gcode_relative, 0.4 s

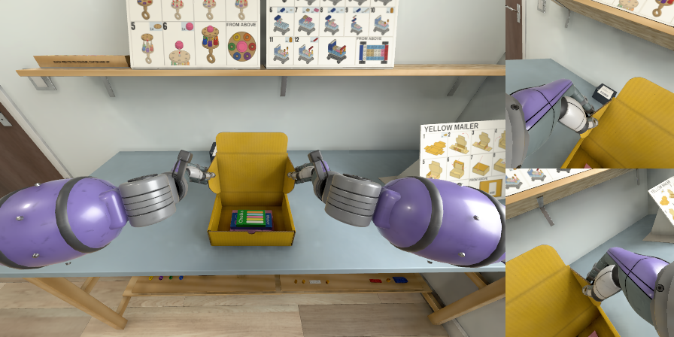R 581 -118 180, 59 57 -57, 69 -72 1, 0, tips 16 40 124, 20 57 126, 4 53 124, -12 50 121. L 581 128 180, 60 -56 -57, -69 -73 0, 0, tips 17 -38 124, 22 -54 127, 5 -50 124, -12 -49 121. Base. Head 0 36. Camera 194 0 477, 81 0 -58, 0 -100 0

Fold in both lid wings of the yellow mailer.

T1 G91 G1 X-3.4 Y4.4 Z1.1 A0.2 B0.0 C2.4 S0.0
T1 M100 (thumb) -1.0 -14.1 4.6
T1 M100 (index) 0.0 13.5 4.1
T1 M100 (middle) -0.4 3.8 0.8
T1 M100 (ring) 0.0 2.4 0.5
T2 G91 G1 X-4.0 Y-4.7 Z1.6 A-0.4 B-0.1 C-2.5 S0.3
T2 M100 (thumb) -0.5 15.8 4.0
T2 M100 (index) 2.8 -16.6 5.2
T2 M100 (middle) 0.6 -3.7 0.9
T2 M100 (ring) 0.0 -2.2 0.1
